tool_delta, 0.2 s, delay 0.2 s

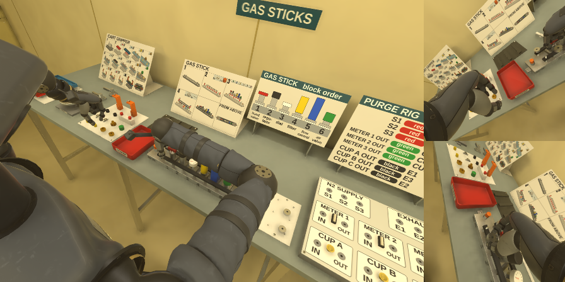R -150 584 573, 0 100 -1, -22 1 98, 8, tips 18 31 124, 16 63 125, 7 45 63, -10 43 56, -22 41 51. L -399 486 630, 0 100 0, -51 0 -86, 8, tips 15 -30 124, 15 -64 125, 6 -43 74, -10 -40 66, -22 -39 59. Base. Camera 1520, 5 66 75, 100 -8 0

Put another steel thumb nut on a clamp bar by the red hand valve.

R512537509499500497492t500523492i503477491m500500500r500500500l500500500 L500500500500500500500t500500500i500500500m500500501r500500500l500500500 B500500500
